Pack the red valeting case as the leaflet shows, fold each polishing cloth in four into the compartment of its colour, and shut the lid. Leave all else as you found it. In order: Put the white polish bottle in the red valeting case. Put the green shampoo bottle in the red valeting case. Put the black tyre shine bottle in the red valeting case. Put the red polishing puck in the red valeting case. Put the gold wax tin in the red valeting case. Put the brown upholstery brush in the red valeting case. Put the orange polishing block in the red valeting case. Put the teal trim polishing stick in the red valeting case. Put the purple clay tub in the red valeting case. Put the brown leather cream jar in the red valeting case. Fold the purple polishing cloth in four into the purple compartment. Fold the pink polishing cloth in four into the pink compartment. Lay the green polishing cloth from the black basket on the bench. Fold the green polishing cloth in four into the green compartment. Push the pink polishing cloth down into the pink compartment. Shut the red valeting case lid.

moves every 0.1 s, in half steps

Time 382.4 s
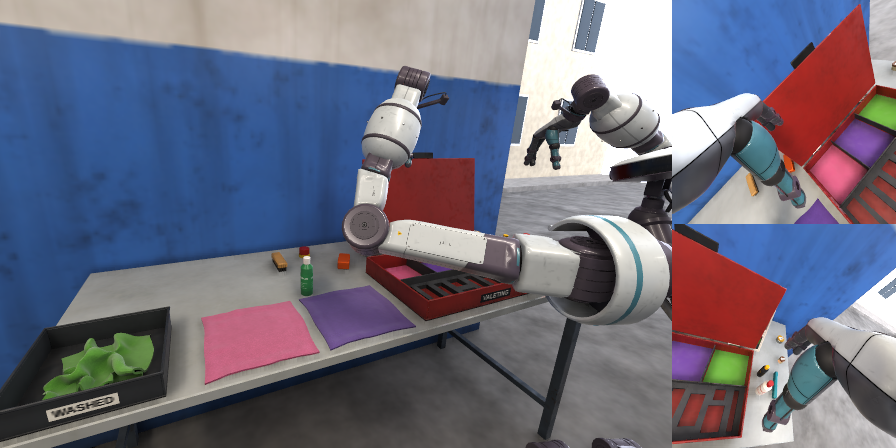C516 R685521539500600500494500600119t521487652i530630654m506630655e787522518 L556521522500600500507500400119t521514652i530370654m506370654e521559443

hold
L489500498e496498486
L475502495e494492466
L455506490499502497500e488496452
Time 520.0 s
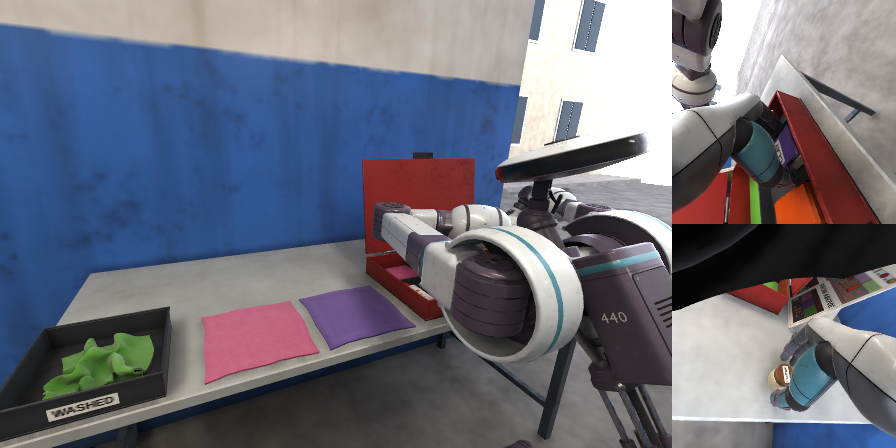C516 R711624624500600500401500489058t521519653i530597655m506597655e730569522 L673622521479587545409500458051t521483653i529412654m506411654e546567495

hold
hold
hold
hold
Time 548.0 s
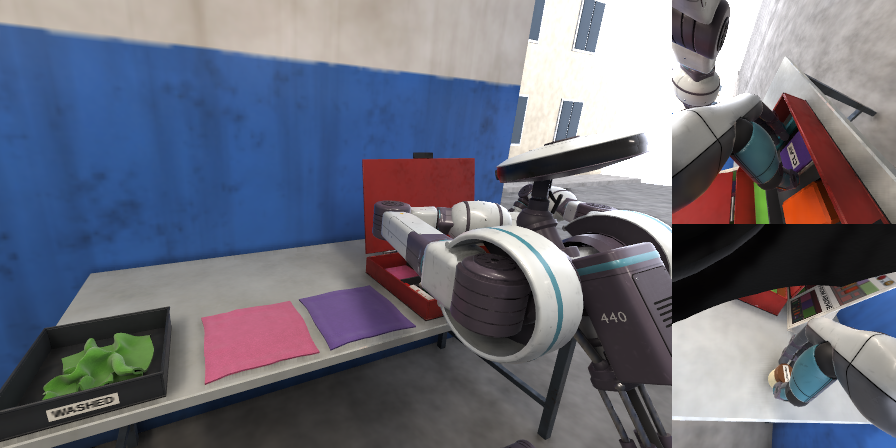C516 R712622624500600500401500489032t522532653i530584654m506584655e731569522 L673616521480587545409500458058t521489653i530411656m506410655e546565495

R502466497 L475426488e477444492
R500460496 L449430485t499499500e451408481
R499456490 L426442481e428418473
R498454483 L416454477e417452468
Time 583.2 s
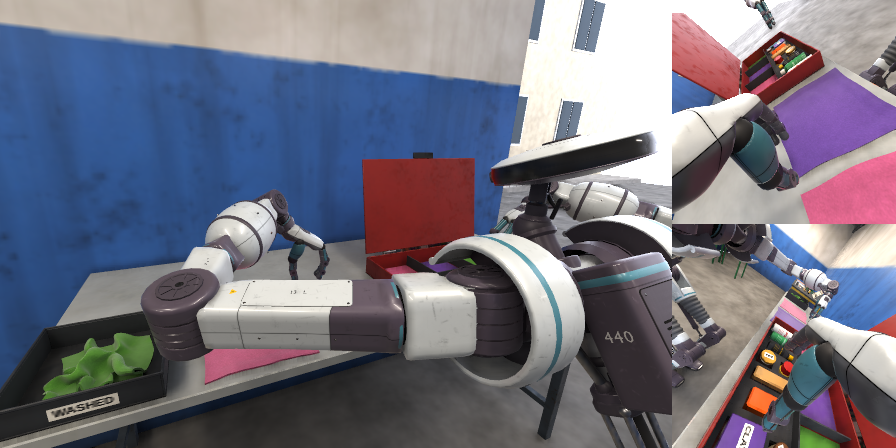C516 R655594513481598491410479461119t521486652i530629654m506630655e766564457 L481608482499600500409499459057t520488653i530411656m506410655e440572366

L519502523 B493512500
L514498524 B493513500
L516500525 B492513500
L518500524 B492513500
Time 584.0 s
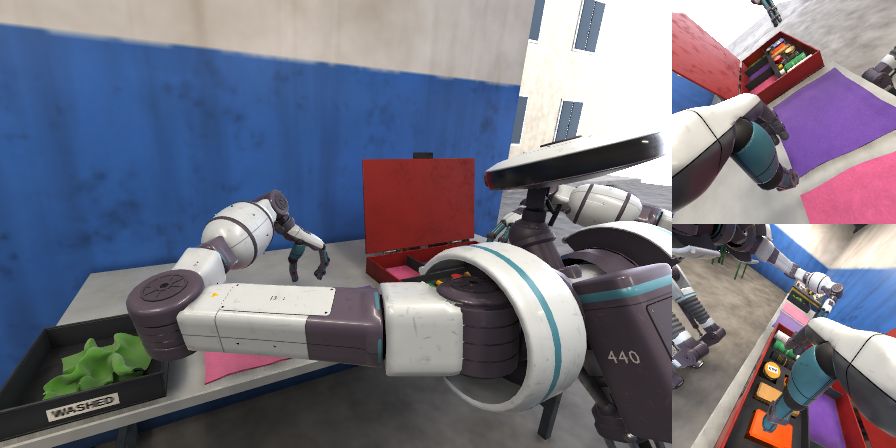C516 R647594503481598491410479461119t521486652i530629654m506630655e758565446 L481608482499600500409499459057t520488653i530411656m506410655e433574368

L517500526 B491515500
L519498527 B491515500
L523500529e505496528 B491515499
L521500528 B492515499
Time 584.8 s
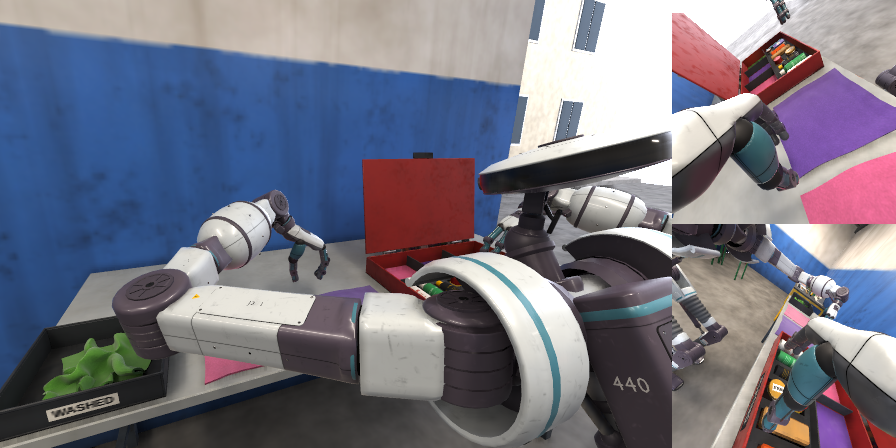C516 R639594490481598492410479461119t521486652i530629654m506630655e750564434 L481608482499600500409499459057t520488653i530411656m506410655e427574369

L520500530 B491516500
L521500528 B491516500
L521500528e507496527 B491515500
L521500528500498500500e509494528 B490515500
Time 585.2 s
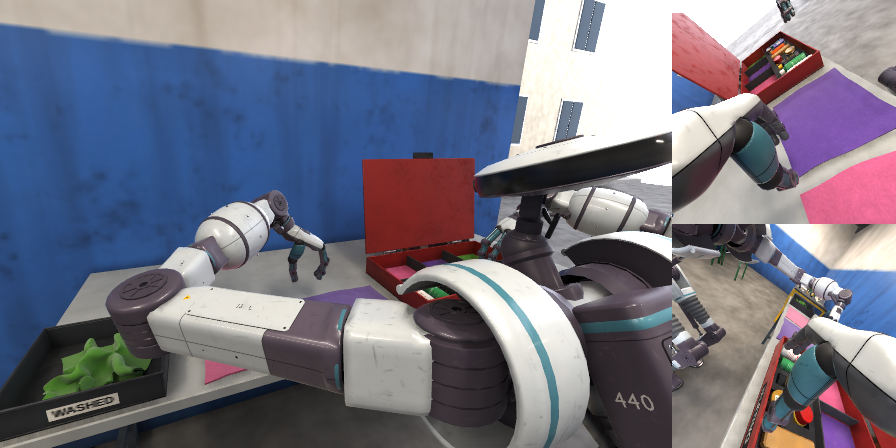C516 R634594484481598492410479461119t521486652i530629654m506630655e745565427 L481608481499600500409499459057t520488653i530411656m506410655e425574370

Re499504502 L520498530e509496528 B490515500
L521498528 B491516499
L519502527 B491516499
L520502530 B491515500
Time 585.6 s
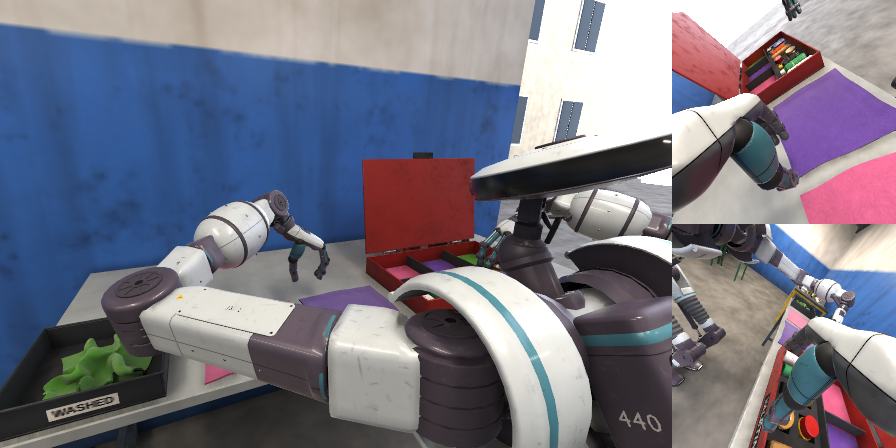C516 R630594478481598492410479461119t521486652i530629654m506630655e741565421 L481608481499600500409499459057t520488653i530411656m506410655e423574370

L519502527 B491515500
L521498528 B492515500
L519498527 B492514500
L519500527 B492514500
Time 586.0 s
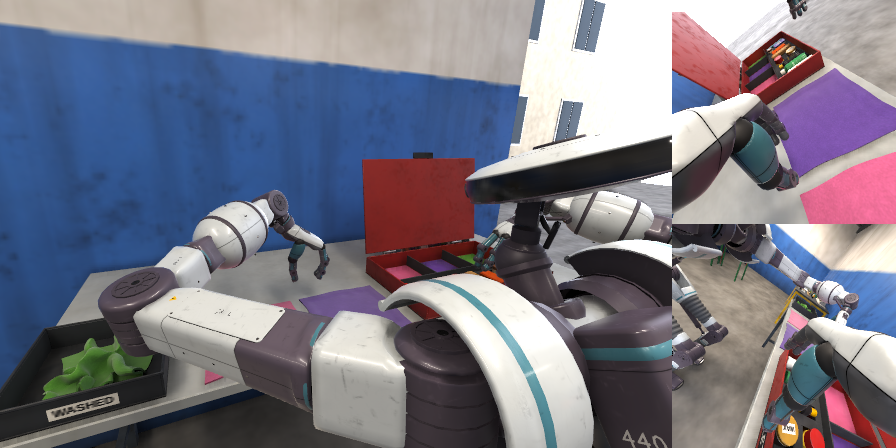C516 R626594472481598492410479461119t521486652i530629654m506630655e736565415 L481608481499600500409499459057t520488653i530411656m506410655e421574371

L519502527e511496525 B491514500
L518500524e511494525 B491514500
L517500523e512496523 B492513500
L517498523 B493513500
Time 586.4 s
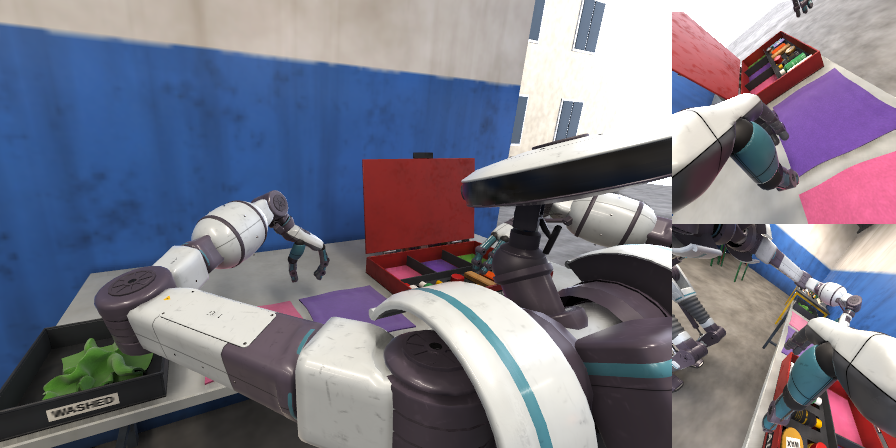C516 R622593466481598492410479461119t521486652i530629654m506630655e733565409 L481608481499600500409499459057t520488653i530411656m506410655e420574371

L517500526 B493513500
L517502523 B493513500
L515500522 B493512499
L516498521 B493512500
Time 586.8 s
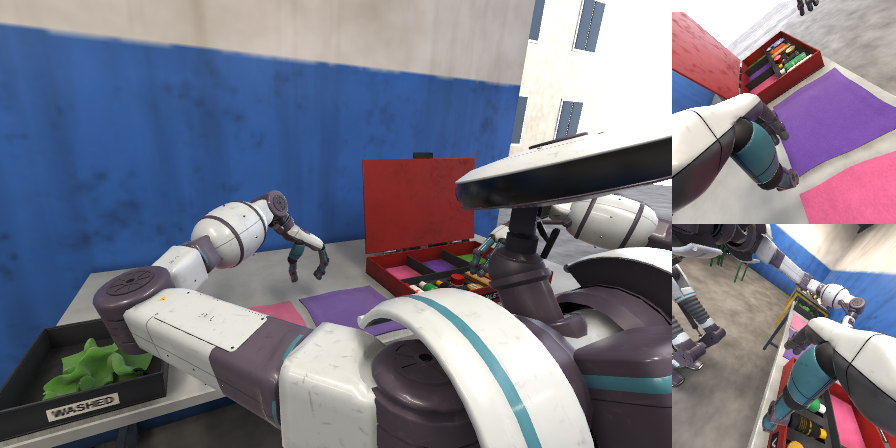C516 R618594462481598492410479461119t521486652i530629654m506630655e729565404 L481608481499600500409499459057t520488653i530411656m506410655e419574371

L516498521 B493511500
L516500521 B493511500
L514500520 B494510500
L512500519 B494510500
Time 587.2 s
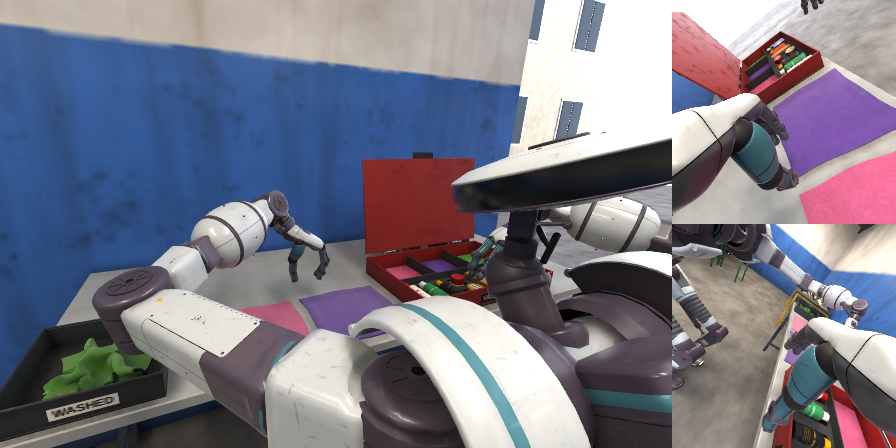C516 R615594457481598492410479461119t521486652i530629654m506630655e726565400 L481608481499600500409499459057t520488653i530411656m506410655e419574371

L512500519 B494509500
L512502516e508494514 B495509499
L510500515 B495508500
L510498515 B496508500
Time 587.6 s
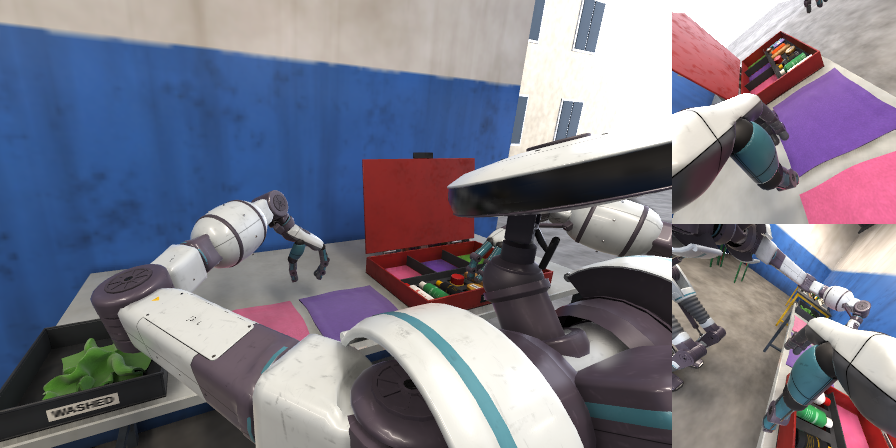C516 R613594454481598492410479461119t521486652i530629654m506630655e724565396 L481608481499600500409499459057t520488653i530411656m506410655e418573371

L511500513 B496507500
L509500512 B496507500
L507502511 B496506500
L507500511 B496506500
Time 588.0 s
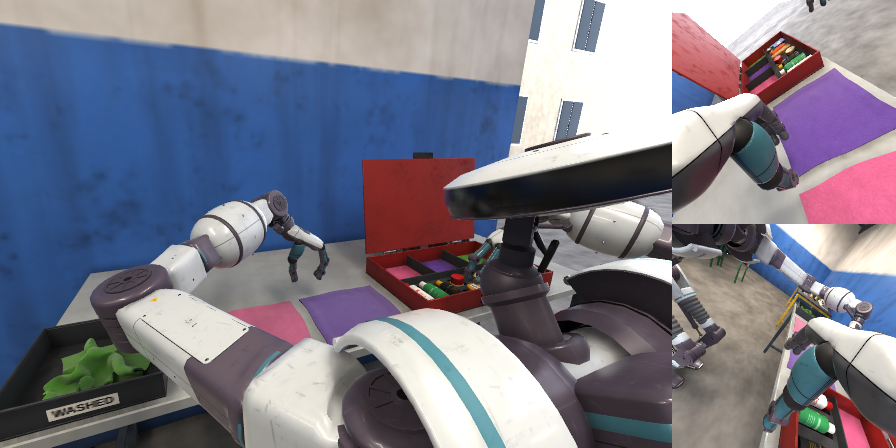C516 R611594451481598492410479461119t521486652i530629654m506630655e721565394 L481608481499600500409499459057t520488653i530411656m506410655e418573371

L508500509 B497505500
L507500508 B498505500
L505502507 B498504500
L503502506 B498503500
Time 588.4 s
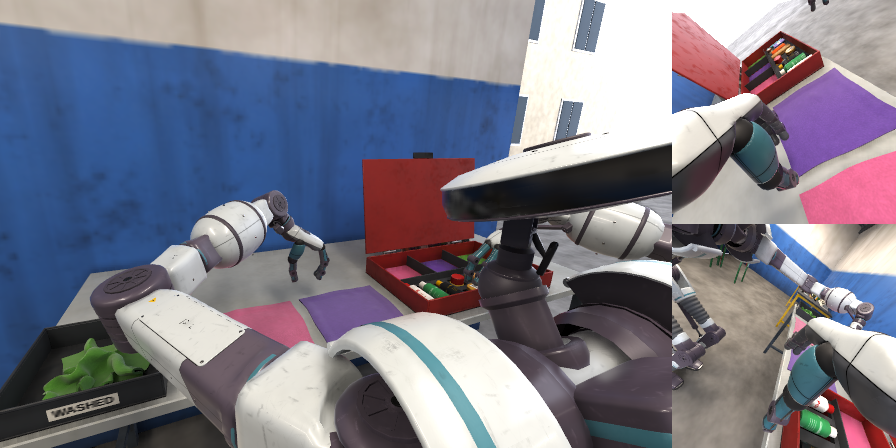C516 R610594450481598492410479461119t521486652i530629654m506630655e720565392 L481608481499600500409499459057t520488653i530411656m506410655e418573371

L502500504 B498502500
L502498504 B499502500
hold
L501500503
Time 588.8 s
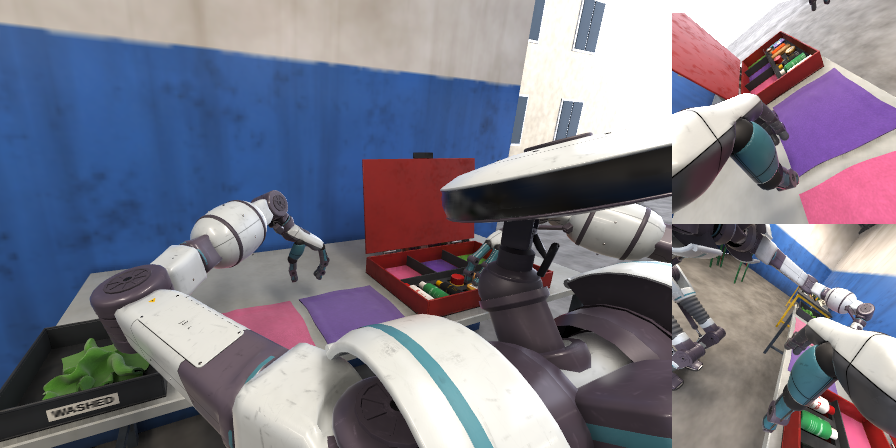C516 R609593449480598492410479461119t521486652i530629654m506630655e720565391 L481608481499600500409499459057t520488653i530411656m506410655e418573371

hold
hold
hold
hold
hold
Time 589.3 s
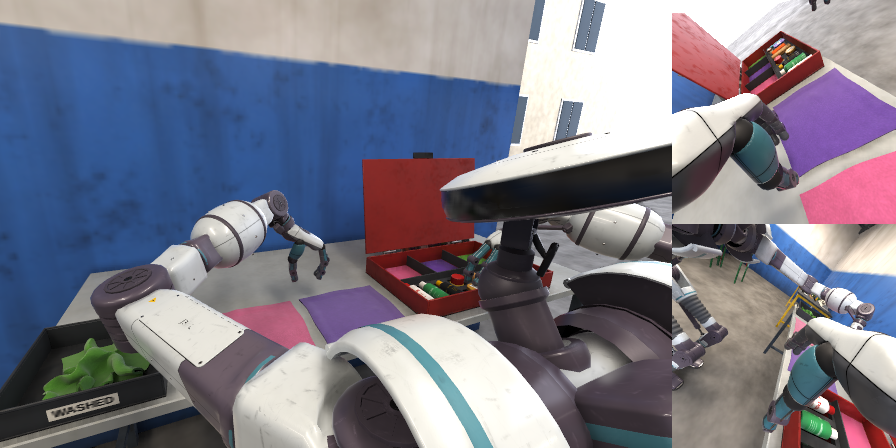C516 R609594449480598492410479461119t521486652i530629654m506630655e720565391 L481608481499600500409499459057t520488653i530411656m506410655e418573371

R487500502500506500500t500503501i500496501m500497500 L501500498500494500500t501493500i500492499m500493500
R474500506498512499500t500506502i500493501m500494500 L503500495500488500500t501497500i500489499m500489500
R459500507498520496500t500509501i500491500m500490499 L503500490500482500500
R448500510498526496500t500511501i500494499m500489500 L503500488501478498500
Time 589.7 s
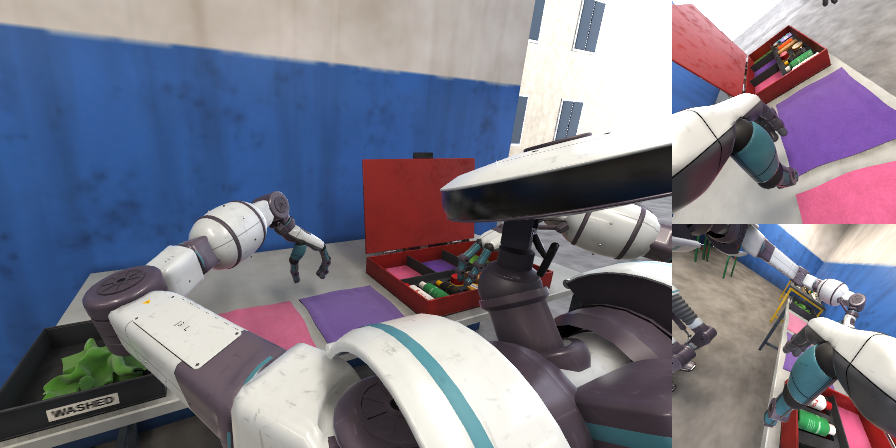C516 R603594450482598492406480471106t521494654i530618656m506622654e719565393 L482608480499600500414499450064t521484653i530401655m506400655e417573369

R440502512499530497500t500511500m500489500 L505500487501472498500i500498500
R434504515499534497500t500510500i500496499m500489500 L506502485501468498500
R433504517499534495500t500510500i500493500m500489500 L509502484501468498500e480486470
R433504519498534496500t500511500i500490500m500489500 L507502483501468498500
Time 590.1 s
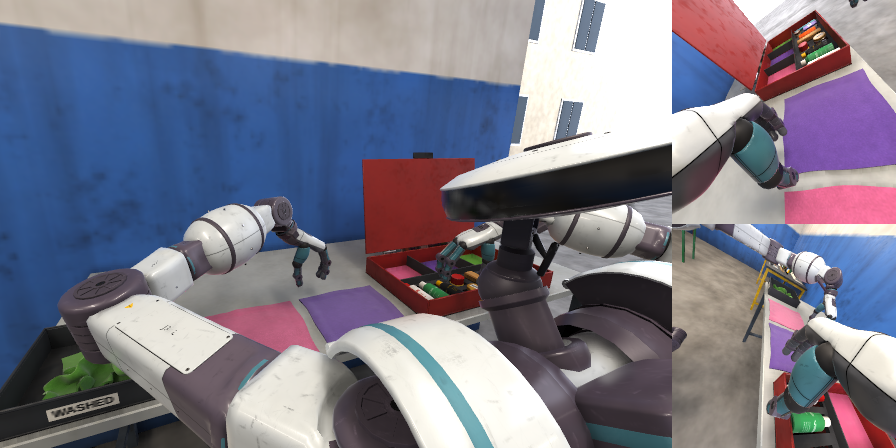C516 R590594454484599494401484495083t521506654i530612655m506609654e716564399 L483608477500600500427500431065t521485653i530399655m506399655e412571363

R433504519499536497500t500510500i500489500m500495500 L506502485500468500500
R438506520499536497500t500502500i500491500m500495500 L507504483500468500500
R439506518499536497500t500502500i500496500m500496500 L509504484501468498500
R440508521500536496500t500502500i500497500 L509504484501468498500
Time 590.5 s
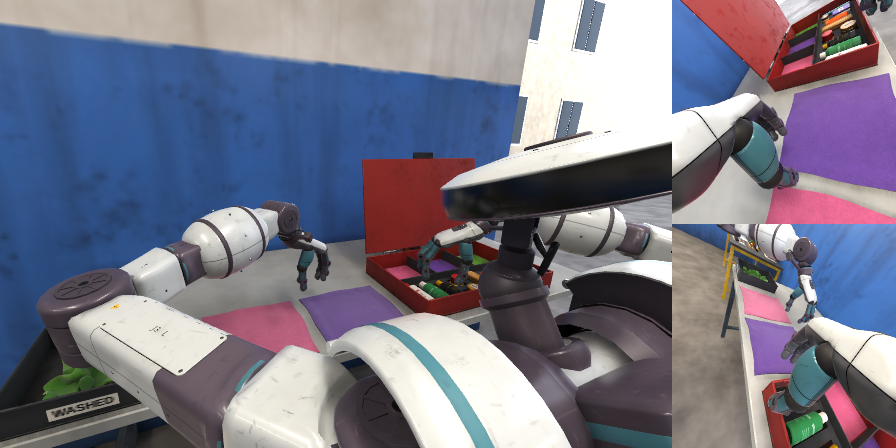C516 R576596458486599496403487521069t521512654i530602655m506602655e711564407 L485609474501600500446500416065t521485653i530399655m506399655e409569358

R441508522500536496500 L507504483501468498500e489486482
R443508523499534497500t500500499e466494547 L507504483500468500500e492484486
R447510525499534497500t500504500i500496500m500498500 L509506484500468500500e494490490
R446510526500536496500t500499500i500500499m500499500 L509504484501468498500e496492491
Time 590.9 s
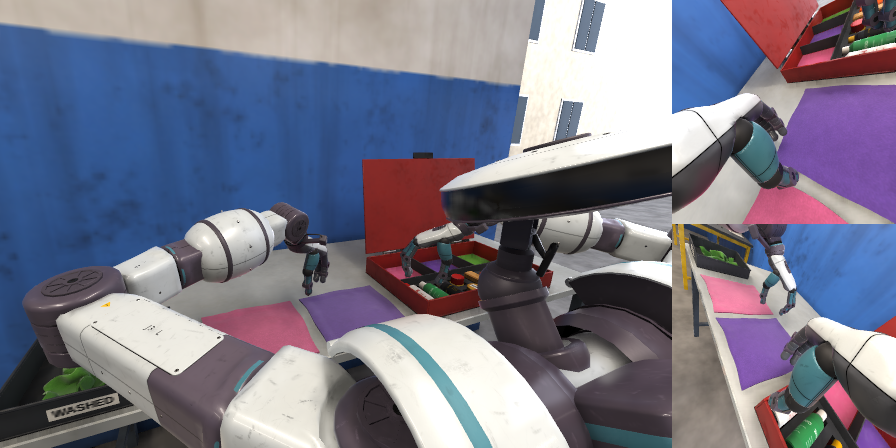C516 R565597463489599498411491545064t521515653i530599655m506600655e703563417 L487610470502600500467501406065t521485653i530399655m506399655e407567355

R446514526499536495500t500501500i500501500m500501500 L508506482501468498500
R445516528499536495500i500502500m500501500 L507506483500468500500
R446520529500536496500 L507508483498468499500
R448522530500534496500 L509508484500468500500
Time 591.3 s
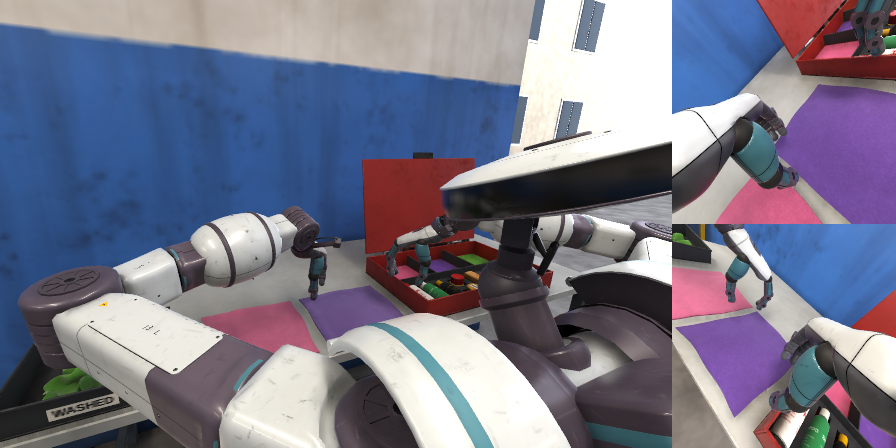C516 R554601469492600498425495566065t522515653i530601655m506601655e692562429 L488611467503600501491501400065t521485653i530399655m506399655e407566354

R454526529499534495500 L511510481500468500500
R456530528499536495500 L515514478500470500500e504496509
R462532526500536496500e439500546 L516518477500468500500e506496510
R467538525500534496500 L514522476500468500500
